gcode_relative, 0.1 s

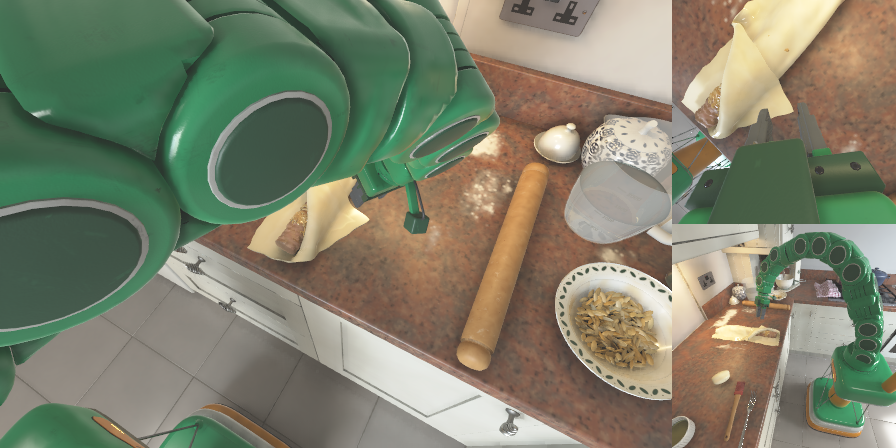R 681 -150 993, 14 36 -92, 83 -55 -9, 35. Camera 336 -289 1481, 46 28 -84, 48 -88 -3

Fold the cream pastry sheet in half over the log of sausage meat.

G4 P0
